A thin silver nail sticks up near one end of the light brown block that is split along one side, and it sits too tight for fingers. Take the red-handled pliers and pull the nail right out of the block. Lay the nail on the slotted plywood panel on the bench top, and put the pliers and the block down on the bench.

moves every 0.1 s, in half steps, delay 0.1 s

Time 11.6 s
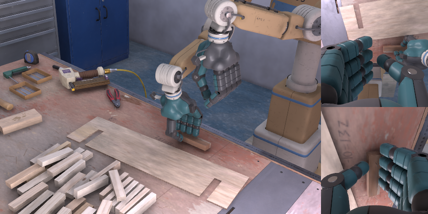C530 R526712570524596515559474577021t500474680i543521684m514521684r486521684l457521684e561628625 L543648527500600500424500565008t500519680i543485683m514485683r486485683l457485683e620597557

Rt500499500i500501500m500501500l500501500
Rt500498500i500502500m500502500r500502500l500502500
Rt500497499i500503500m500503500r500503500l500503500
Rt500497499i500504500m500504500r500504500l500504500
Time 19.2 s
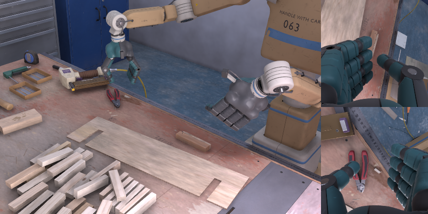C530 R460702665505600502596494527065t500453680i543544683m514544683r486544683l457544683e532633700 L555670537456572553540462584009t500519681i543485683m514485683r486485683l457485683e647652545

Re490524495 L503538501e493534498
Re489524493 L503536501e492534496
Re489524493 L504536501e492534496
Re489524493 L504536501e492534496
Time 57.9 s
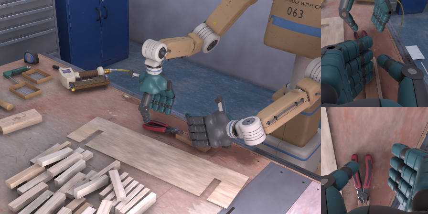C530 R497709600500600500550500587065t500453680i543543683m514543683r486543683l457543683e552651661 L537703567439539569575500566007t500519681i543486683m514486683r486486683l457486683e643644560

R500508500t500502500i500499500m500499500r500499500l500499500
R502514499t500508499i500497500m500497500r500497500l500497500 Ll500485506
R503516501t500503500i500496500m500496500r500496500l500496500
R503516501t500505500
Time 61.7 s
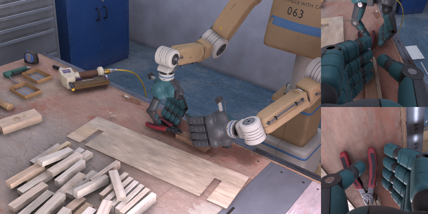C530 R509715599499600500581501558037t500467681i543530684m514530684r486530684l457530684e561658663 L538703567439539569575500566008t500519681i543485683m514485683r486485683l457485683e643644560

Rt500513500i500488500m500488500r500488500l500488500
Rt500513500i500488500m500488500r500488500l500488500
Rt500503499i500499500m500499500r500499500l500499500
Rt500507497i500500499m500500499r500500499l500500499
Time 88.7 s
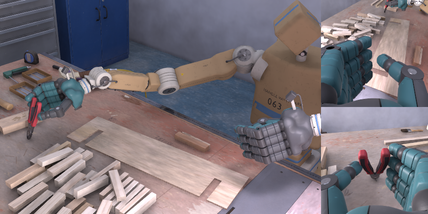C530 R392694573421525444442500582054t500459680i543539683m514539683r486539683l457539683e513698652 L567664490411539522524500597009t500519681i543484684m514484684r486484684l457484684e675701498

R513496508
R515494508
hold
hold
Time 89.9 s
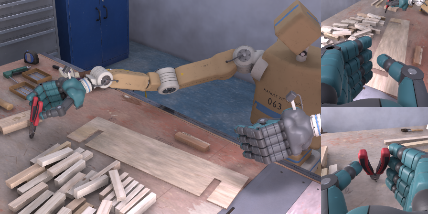C530 R393694574421525444442500581054t500459680i543539683m514539683r486539683l457539683e513699654 L567664490411539522524500597009t500519681i543484684m514484684r486484684l457484684e675701498

R515496514502498499500
R517494513502498499500
R519494513501498497500
R518492511501496497500
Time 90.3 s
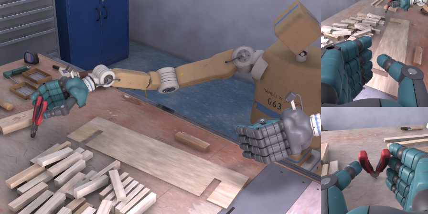C530 R396694577422527443441500581054t500459680i543539683m514539683r486539683l457539683e513700659 L566664491411539522524500597009t500519681i543484684m514484684r486484684l457484684e675701498

R517492513
R517494513502498499500
R518494511502496499500
R517494513501496497500t500521495i500490498m500488497r500490498
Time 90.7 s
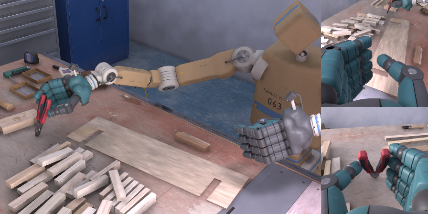C530 R399694579424528442439500579054t500459680i543539683m514539683r486539683l457539683e514701664 L567664490411539522524500597009t500519681i543484684m514484684r486484684l457484684e675701498

R515494514
R511496509
hold
R504494501
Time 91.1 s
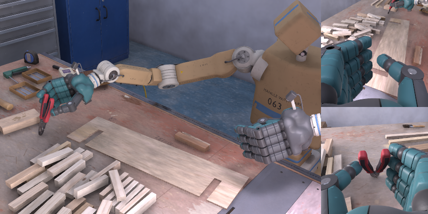C530 R401694581425529441438500579054t500459680i543539683m514539683r486539683l457539683e514701668 L567664490411539522524500597009t500519681i543484684m514484684r486484684l457484684e675701498

hold
hold
hold
R503494503
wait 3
R500492500
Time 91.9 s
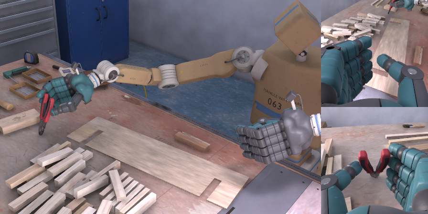C530 R401694581425529441438500579054t500459680i543539683m514539683r486539683l457539683e514701668 L567664490411539522524500597009t500519681i543484684m514484684r486484684l457484684e675701498

R495488497
R495490497
R496494501
R503498508
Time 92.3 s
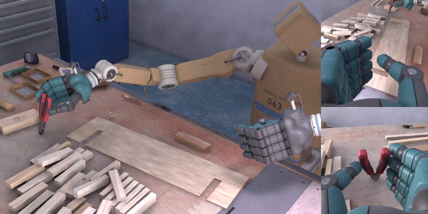C530 R399693580425529441438500579054t500459680i543539683m514539683r486539683l457539683e513700666 L567664490411539522524500597009t500519681i543484684m514484684r486484684l457484684e675701498

R511498509
R515498512502498499500
R516496516
R518494517501496497500
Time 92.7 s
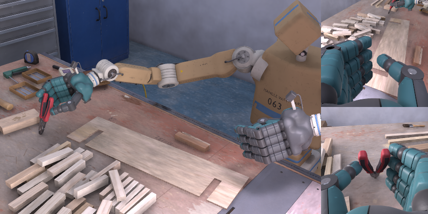C530 R401694582426530440437500578054t500459680i543539683m514539683r486539683l457539683e514700669 L567664490411539522524500597009t500519681i543484684m514484684r486484684l457484684e675701498

R518494517503496497500
R518492517
R520494516501496497500
R518492517503496497500
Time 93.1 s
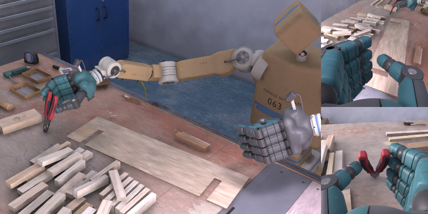C530 R404694586427532439436500577054t500459680i543539683m514539683r486539683l457539683e514699674 L567664490411539522524500597009t500519681i543484684m514484684r486484684l457484684e675701498

R518492515503496497500
R518492515
R520494514501496497500
R518494515503496497500
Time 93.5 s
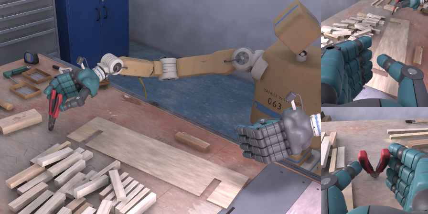C530 R407693589429534438434500575054t500459680i543539683m514539683r486539683l457539683e515697680 L567664490411539522524500597009t500519681i543484684m514484684r486484684l457484684e675701498

R518492515503496497500
R516492516
R516494516501498497500
R512496511502498499500
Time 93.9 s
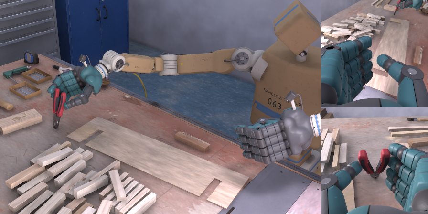C530 R410693592432536437432500573054t500459680i543539683m514539683r486539683l457539683e516694685 L567664490411539522524500597009t500519681i543484684m514484684r486484684l457484684e675701498

R506494504502498499500
hold
hold
R512496511502500499500
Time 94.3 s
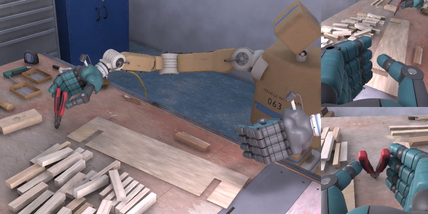C530 R411693593433537436431500573054t500459680i543539683m514539683r486539683l457539683e516693687 L567664490411539522524500597009t500519681i543484684m514484684r486484684l457484684e675701498

R521494518503500497500
R522492522503502497500
R522492520503502497500
R522494520503500497500
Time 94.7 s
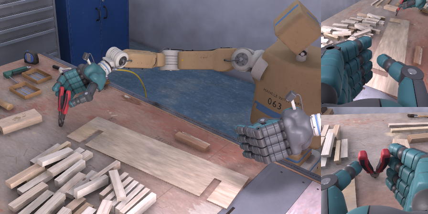C530 R414693596433540438432500573054t500459680i543539683m514539683r486539683l457539683e517691692 L567664491411539522524500597009t500519681i543484684m514484684r486484684l457484684e675701498

R522494520503500497500
R524494521503500497500
R524494521505500496500
R522494522505500496500
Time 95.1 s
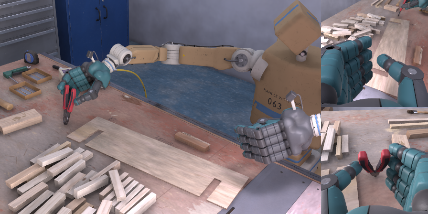C530 R419693600434543439432500573054t500459680i543539683m514539683r486539683l457539683e519685698 L567664490411539522524500597009t500519681i543484684m514484684r486484684l457484684e675701498

R524494521503500497500
R524494521503500497500
R524494521503500495500
R524494521504502494500
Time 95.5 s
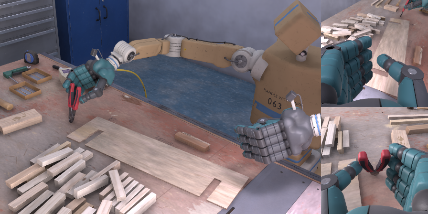C530 R423692604435546440432500573054t500459680i543539683m514539683r486539683l457539683e521677705 L567664491411539522524500597009t500519681i543484684m514484684r486484684l457484684e675701498

R523494520
R516494516
R508494510502500499500
hold
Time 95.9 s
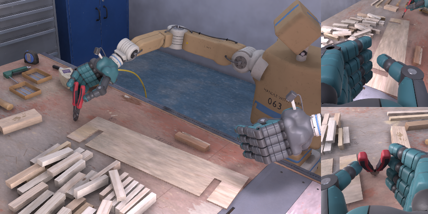C530 R426692607435548441433500574054t500459680i543539683m514539683r486539683l457539683e524668709 L567664490411539522524500597009t500519681i543484684m514484684r486484684l457484684e675701498

hold
R502488499502500499500
R498482494
R495480491503500497500
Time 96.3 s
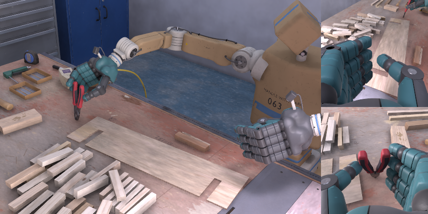C530 R425691606436549441433500574054t500459680i543539683m514539683r486539683l457539683e523669708 L567664491411539522524500597009t500519681i543484684m514484684r486484684l457484684e675701498

R493482492503500497500
hold
R503492501500500500500
hold
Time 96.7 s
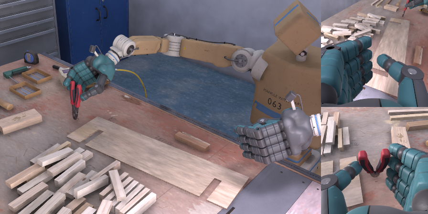C530 R424690604437552442433500574054t500459680i543539683m514539683r486539683l457539683e520675703 L566664490411539522524500597009t500519681i543484684m514484684r486484684l457484684e675701498

hold
hold
hold
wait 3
R506496504
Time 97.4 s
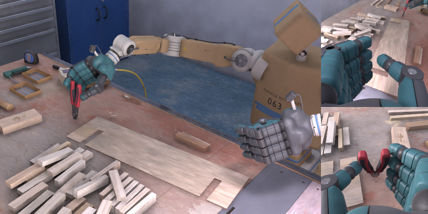C530 R424690604437552442432500574054t500459680i543539683m514539683r486539683l457539683e520676702 L567664490411539522524500597009t500519681i543484684m514484684r486484684l457484684e675701498

hold
hold
R503494503e493522485 L504498501e492502507
Re495522485 Le492500509
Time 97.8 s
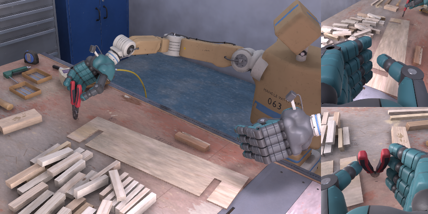C530 R424690604437552442433500574054t500459680i543539683m514539683r486539683l457539683e520675703 L567664490411539522524500597009t500519681i543484684m514484684r486484684l457484684e675701498

Re495520485 Le493498511
R505498503e495522485 Le491500511
Re497520484 Le491498511
Re497518484 L502500499e492496513
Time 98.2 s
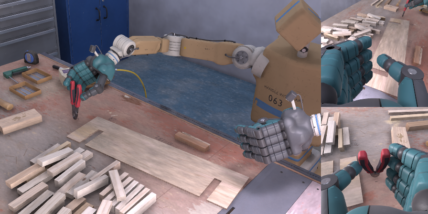C530 R424690604437552442432500574054t500459680i543539683m514539683r486539683l457539683e521676702 L567664491411539522524500597009t500519681i543484684m514484684r486484684l457484684e676700499

Re499516484 Le494494515
Re499516484 Le495494516
Re501516483 Le495492516
R503496503e501514483 Le495492516
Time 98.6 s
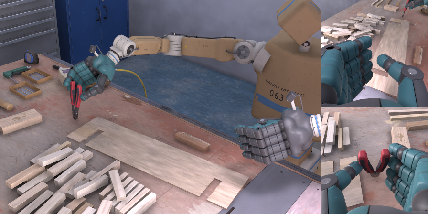C530 R424690604437552442432500574054t500459680i543539683m514539683r486539683l457539683e521675702 L567664490411539522524500597009t500519681i543484684m514484684r486484684l457484684e677698502

Re502512482 Le496490518
Re502510482 Le496488518
Re504508482 Le496488520
Re504508480 Le496486520
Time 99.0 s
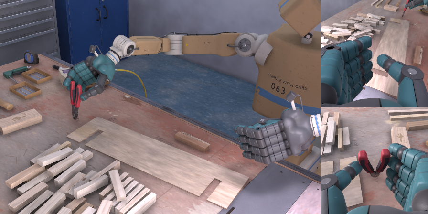C530 R424690604437552442432500574054t500459680i543539683m514539683r486539683l457539683e522674701 L567664491411539522524500597009t500519681i543484684m514484684r486484684l457484684e678695505

Re506506479 Le494486521
Re506504481 Le494486521
Re506502481 Le494484521
Re507500478 Le494482521
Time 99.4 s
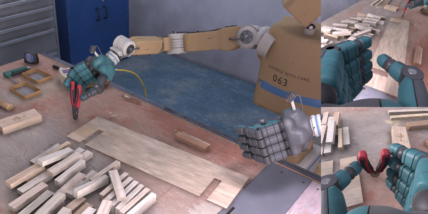C530 R424690604437552442432500574054t500459680i543539683m514539683r486539683l457539683e524673700 L567664490411539522524500597009t500519681i543484684m514484684r486484684l457484684e679692509

Re507500478 Le494482521
Re507498478 Le494482521
Re507496478 Le494480521
Re509494478 Le494480521
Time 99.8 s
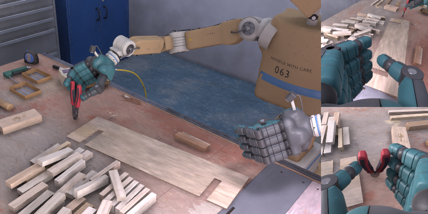C530 R424690604437552442432500574054t500459680i543539683m514539683r486539683l457539683e526671698 L567664490411539522524500597009t500519681i543484684m514484684r486484684l457484684e680688514

Re509494478 Le494478521
Re509492478 Le494478521
Re509490478 Le494478519
Re509490478 Le494476519
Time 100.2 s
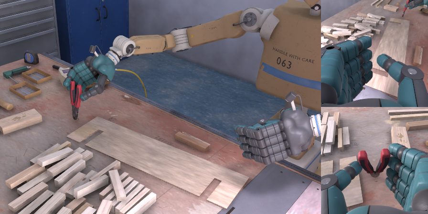C530 R424690604437552442432500574054t500459680i543539683m514539683r486539683l457539683e528667697 L567664491411539522524500597009t500519681i543484684m514484684r486484684l457484684e681684518

Re509488476 Le494476519
Re509488476 L504496501e493474517
Re509486476 Le493474517
Re509484476 Le493474517
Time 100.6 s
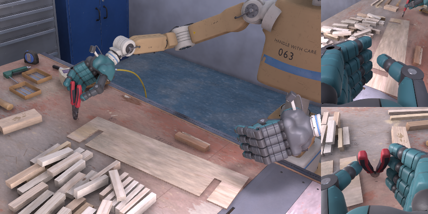C530 R424690604437552442432500574054t500459680i543539683m514539683r486539683l457539683e531664695 L567664490411539522524500597009t500519681i543484684m514484684r486484684l457484684e682679522

Re509484476 Le491472518
Re509482476 Le492472515
R504492501e506482475 Le491472516
Re506480475 Le491472516
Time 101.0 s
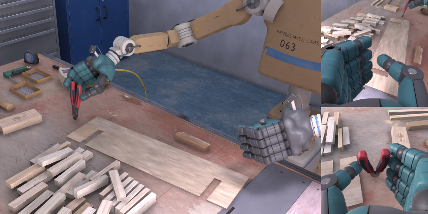C530 R424690604437552442432500574054t500459680i543539683m514539683r486539683l457539683e533659692 L567664490411539522524500597009t500519681i543484684m514484684r486484684l457484684e683673526

Re506480475 Le492470513
Re506478475 Le492470513
Re506478473 Le490470514
Re506476473 Le489468512
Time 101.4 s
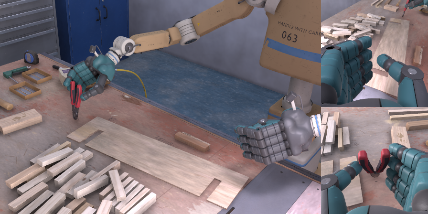C530 R424690604437552442432500574054t500459680i543539683m514539683r486539683l457539683e535654690 L567664490411539522524500597009t500519681i543484684m514484684r486484684l457484684e683668529

R504492501e504480473 L504494501e491472510
Re502482476 L504494501e490476508
Re501486478 Le489480506
Re501486478 Le489480504
